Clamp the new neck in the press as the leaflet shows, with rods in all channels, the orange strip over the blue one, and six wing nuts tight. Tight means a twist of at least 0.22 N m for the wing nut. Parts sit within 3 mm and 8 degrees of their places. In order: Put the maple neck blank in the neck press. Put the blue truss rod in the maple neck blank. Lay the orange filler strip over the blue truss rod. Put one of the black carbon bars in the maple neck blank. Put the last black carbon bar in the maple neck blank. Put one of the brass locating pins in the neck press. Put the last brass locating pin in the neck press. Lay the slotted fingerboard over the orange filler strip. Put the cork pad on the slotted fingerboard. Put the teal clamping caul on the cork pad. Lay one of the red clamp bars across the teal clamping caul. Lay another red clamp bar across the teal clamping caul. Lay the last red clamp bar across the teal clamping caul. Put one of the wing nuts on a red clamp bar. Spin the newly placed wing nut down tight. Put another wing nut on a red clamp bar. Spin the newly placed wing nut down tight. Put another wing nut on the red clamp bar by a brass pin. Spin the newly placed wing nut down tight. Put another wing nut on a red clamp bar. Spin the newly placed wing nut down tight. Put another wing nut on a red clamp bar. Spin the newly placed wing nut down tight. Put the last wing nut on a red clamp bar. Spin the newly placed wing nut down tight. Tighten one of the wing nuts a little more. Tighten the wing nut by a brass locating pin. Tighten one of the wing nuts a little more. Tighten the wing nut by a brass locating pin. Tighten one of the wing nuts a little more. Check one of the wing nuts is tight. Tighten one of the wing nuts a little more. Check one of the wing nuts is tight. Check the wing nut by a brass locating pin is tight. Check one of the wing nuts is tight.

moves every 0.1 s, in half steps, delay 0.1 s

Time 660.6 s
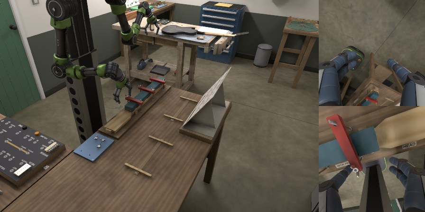C535 R449700562500600500435500424084t500447645i512548647m488548646e356655574 L489658769500600500600500502072t500545645i512457646m488456646e446649701

R496500481t500506500
R492498482t500506500
R489498485t500507500
R484498488
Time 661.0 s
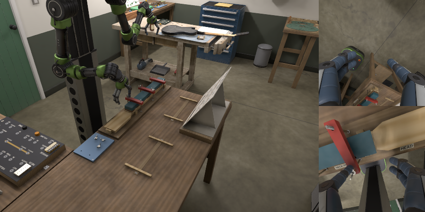C535 R449700559500600500435500424083t500448645i512548647m488548646e357655574 L489658769500600500600500502072t500545645i512457646m488456646e446649701

R483500492t500507500
R483500494
R482500496t500506501
R482500498
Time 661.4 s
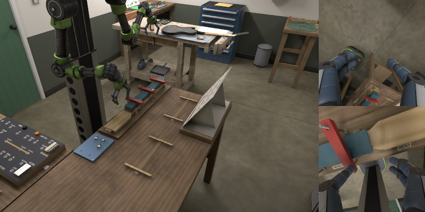C535 R447700558500600500435500424079t500452645i512548647m488548646e356655576 L489658769500600500600500502072t500545645i512457646m488456646e446649701

R483500502t500503501
R483500504t500501500
R484500507
R488500509t500499500
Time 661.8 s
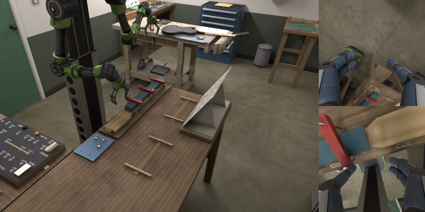C535 R444700559500600500435500424076t500455646i512548647m488548646e353654577 L489658769500600500600500502072t500545645i512457646m488456646e446649701

R489500512t500498500
R491500512
R491500512t500497500
R495502513t500496500
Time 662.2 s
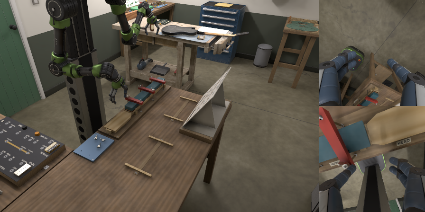C535 R443700560500600500435500424076t500454646i512548647m488548646e351653577 L489658769500600500600500502072t500545645i512457646m488456646e446649701

R497502512
Rt500495499
R499500504
Rt500495499
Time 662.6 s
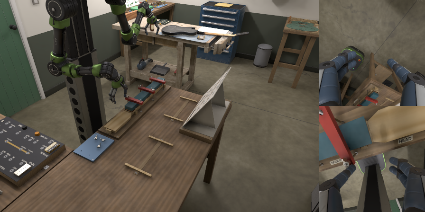C535 R443700562500600500435500424078t500453646i512548647m488548646e350653577 L489658769500600500600500502072t500545645i512457646m488456646e446649701

Rt500495500
Rt500495500
Rt500495500
hold
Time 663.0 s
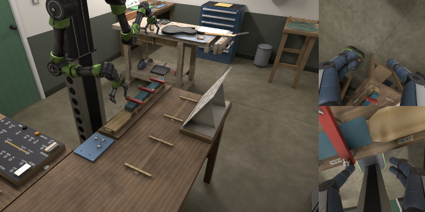C535 R442700562500600500435500424079t500451645i512548647m488548646e350653576 L489658769500600500600500502072t500545645i512457646m488456646e446649701

hold
hold
R502498502
R505498507t500495500
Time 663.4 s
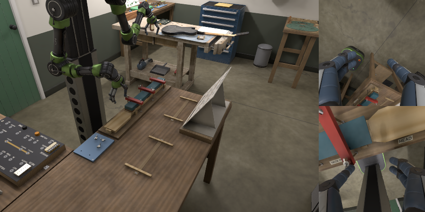C535 R442700562500600500435500424080t500451645i512548647m488548646e350653576 L489658769500600500600500502072t500545645i512457646m488456646e446649701

R508496510
R510496510
R514498509
R517498508
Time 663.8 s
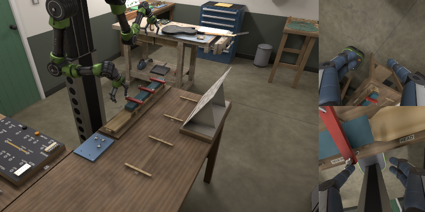C535 R443700564500600500435500424080t500451646i512548647m488548646e350653575 L489658769500600500600500502072t500545645i512457646m488456646e446649701

R517498506t500495499
R518498502
R518498500
R517498496
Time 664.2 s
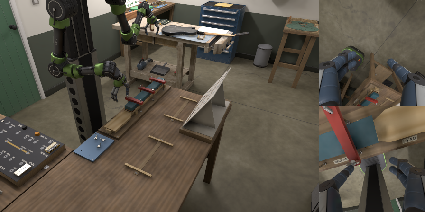C535 R446700565500600500435500424082t500449645i512548647m488548646e351654574 L489658769500600500600500502072t500545645i512457646m488456646e446649701

R516498491t500498500
R517500489t500499500
R515500487
R512500484t500501500
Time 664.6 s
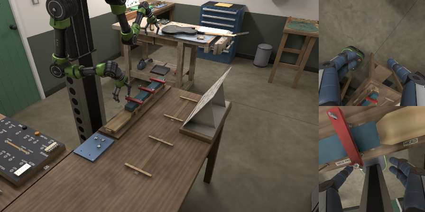C535 R448700565500600500435500424083t500447645i512548647m488548646e354654573 L489658769500600500600500502072t500545645i512457646m488456646e446649701

R510498482t500502500
R506498481t500503500
R504498481
R502500482t500504500
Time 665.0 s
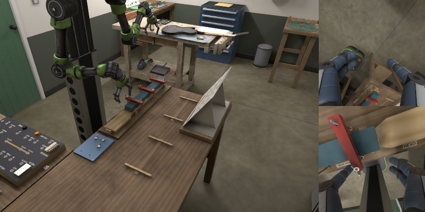C535 R449700563500600500435500424083t500448645i512548647m488548646e356655573 L489658769500600500600500502072t500545645i512457646m488456646e446649701

R498500481
R496500483t500505501
R491500484t500505501
R489500485t500506501
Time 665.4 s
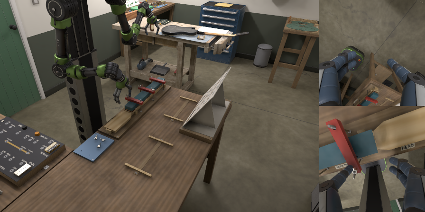C535 R450700560500600500435500424083t500448645i512548647m488548646e357655574 L489658769500600500600500502072t500545645i512457646m488456646e446649701

R487500487
R486500489t500506500
Rt500506500
Rt500506500
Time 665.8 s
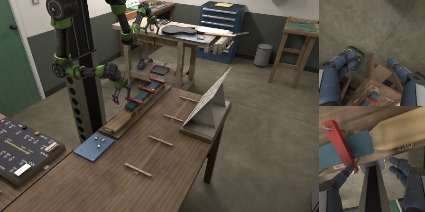C535 R448700559500600500435500424081t500450646i512548647m488548646e356655575 L489658769500600500600500502072t500545645i512457646m488456646e446649701

hold
hold
hold
hold
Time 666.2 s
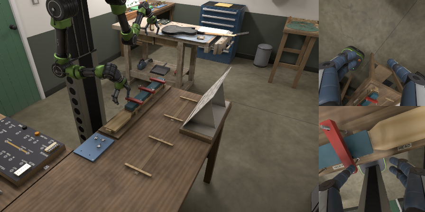C535 R448700558500600500435500424078t500453646i512548647m488548646e356655575 L489658769500600500600500502072t500545645i512457646m488456646e446649701

R495498497t500502500
R491498496
R487498495
R484498498t500501500
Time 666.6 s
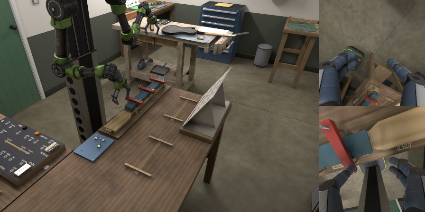C535 R447700558500600500435500424078t500453646i512548647m488548646e356655575 L489658769500600500600500502072t500545645i512457646m488456646e446649701

R484498500
R483498504
R484500507t500501500
R486500509t500499500
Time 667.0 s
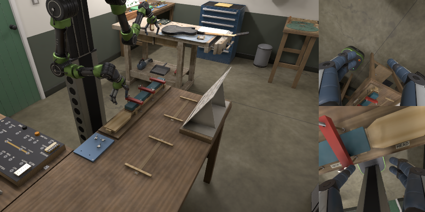C535 R445699558500600500435500424078t500453646i512548647m488548646e354654577 L489658769500600500600500502072t500545645i512457646m488456646e446649701

R488500509
R489500512
R491500514
R493500515t500498500
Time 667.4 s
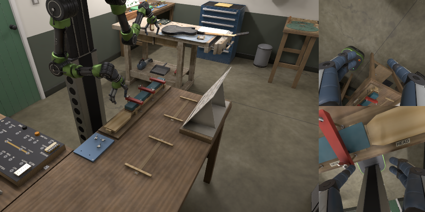C535 R443699560500600500435500424078t500453646i512548647m488548646e352653577 L489658769500600500600500502072t500545645i512457646m488456646e446649701

R495500511
R498500508t500497500
hold
Rt500496500
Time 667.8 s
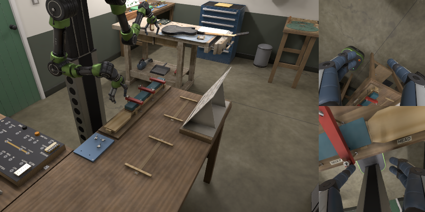C535 R442699562500600500435500424078t500453646i512548647m488548646e350653577 L489658769500600500600500502072t500545645i512457646m488456646e446649701

hold
hold
Rt500496499
Rt500495499
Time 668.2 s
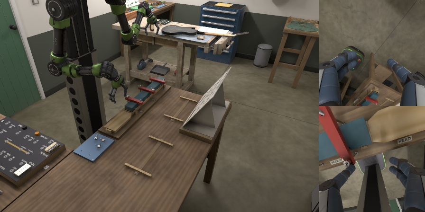C535 R443699562500600500435500424078t500452646i512548647m488548646e350653577 L489658769500600500600500502072t500545645i512457646m488456646e446649701

R502500502
R503500507
R506500512
R508500512
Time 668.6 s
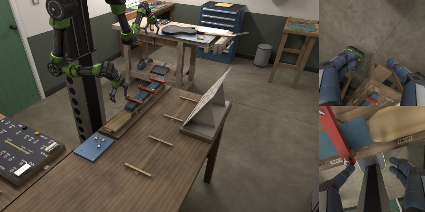C535 R443700563500600500435500424079t500451645i512548647m488548646e350653576 L489658769500600500600500502072t500545645i512457646m488456646e446649701

R509500512
R512502511t500495500
R514502509t500493500
R515502507
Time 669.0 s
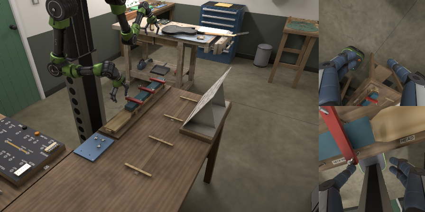C535 R444699564500600500435500424076t500455645i512548647m488548646e350653575 L489658769500600500600500502072t500545645i512457646m488456646e446649701

R518502504t500489500
R520502503t500487500
R523502499t500485500
R526502496t500483499
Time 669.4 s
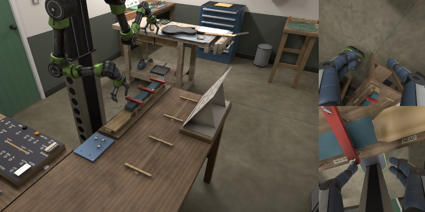C535 R445699565500600501435501424072t500459646i512548647m488548646e352654574 L488658769500600500600500502072t500545645i512457646m488456646e446649701

R528502492t500481499
R504502499500500500500t500479498
Rt500477498
Rt500477497
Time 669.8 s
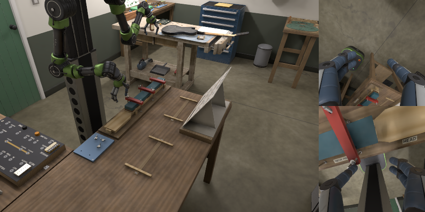C535 R445699565500600502437502423079t500452646i512548647m488548646e353654574 L488658769500600500600500502072t500545645i512457646m488456646e446649701

hold
Rt500496499
Rt500507501
Rt500513502
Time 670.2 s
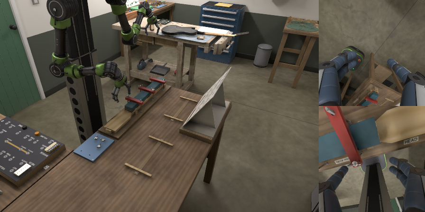C535 R446700565499600502436501423095t500436643i512548647m488548646e353654574 L489658769500600500600500502072t500545645i512457646m488456646e446649701

Rt500514502
Rt500513502
Rt500511501
R498500498
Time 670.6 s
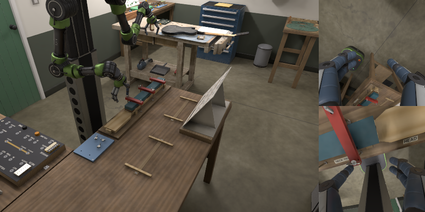C535 R446700565500600502436501423081t500450646i512548647m488548646e352654574 L489658769500600500600500502072t500545645i512457646m488456646e446649701

R496500499t500505500
R494498501t500503500
R494494501
R494486501t500500499
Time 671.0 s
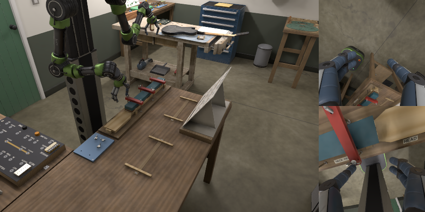C535 R445699565500600502436501423076t500455646i512548647m488548646e352654574 L489658769500600500600500502072t500545645i512457646m488456646e446649701

R496476499t500497500
R496468499t500496500
R498468498
R498474498t500498500
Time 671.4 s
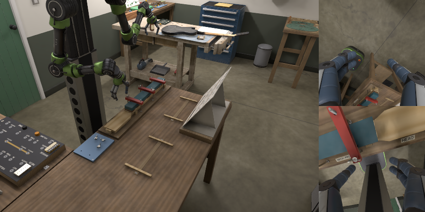C535 R445695565500600502436501423078t500452646i512548647m488548646e352654574 L489658769500600500600500502072t500545645i512457646m488456646e446649701

hold
hold
R498498500
hold
hold
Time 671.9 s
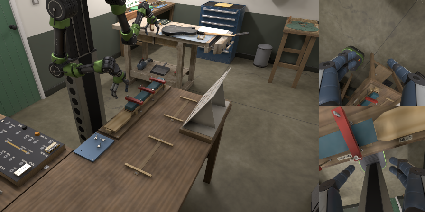C535 R445693565500600502436501423080t500451645i512548647m488548646e352654574 L489658769500600500600500502072t500545645i512457646m488456646e446649701

R501498480500506500500t500505498i500495498m500495498
R504496458500514500500t500512489i500488489m500488489
R504496429498524500500t500513487i500488488m500487488
R504498409498532500500t500512487i500488487m500487487
R502500394498538500500t500511492i500489492m500489492
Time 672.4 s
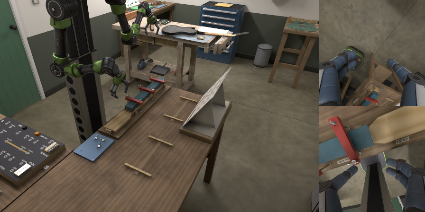C535 R445692560500600502431501428058t500462638i512537639m488537638e354654576 L489658769500600500600500502072t500545645i512457646m488456646e446649701

R501500387498542500500t500511496i500489496m500489496
R501500389496544499500t500510498i500490498m500491498
R499502395496546501500t500508499i500492499m500492499
R499504403498548502500t500503499i500497499m500498499
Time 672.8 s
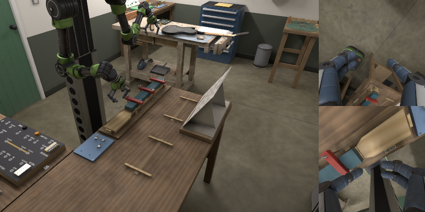C535 R446692542500600501416501446033t500474630i512525631m488525631e361656578 L489658769500600500600500502072t500545645i512457646m488456646e446649701

R498508411498546502500t500503500i500497500m500497500
R496512417498546500500t500501500i500499500m500499500
R492516420498546500500t500503499i500498499m500498500
R485518421498546500500t500501500i500499500m500500501
